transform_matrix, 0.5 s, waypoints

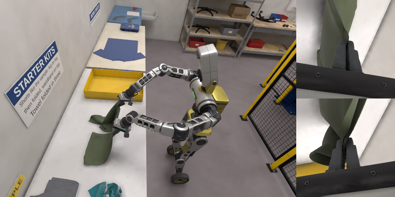R 670 -15 1080, 56 -1 -83, 72 50 48, 5. L 675 247 1078, 54 -1 -84, 84 -2 54, 3. Base. Camera 573 882 2010, -10 -72 -68, -99 4 11
right matrix: -0.411 0.723 0.555 0.670 0.866 0.500 -0.010 -0.015 -0.284 0.477 -0.832 1.080; gripper: 0.005
left matrix: 0.027 0.838 0.545 0.675 1.000 -0.024 -0.013 0.247 0.002 0.545 -0.838 1.078; gripper: 0.003
base: 0.000 0.000 0.000

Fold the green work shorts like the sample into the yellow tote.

right matrix: -0.398 0.727 0.560 0.636 0.874 0.486 -0.010 -0.009 -0.279 0.486 -0.829 1.049; gripper: 0.007
left matrix: 0.028 0.830 0.557 0.642 1.000 -0.024 -0.014 0.255 0.002 0.557 -0.830 1.047; gripper: 0.001
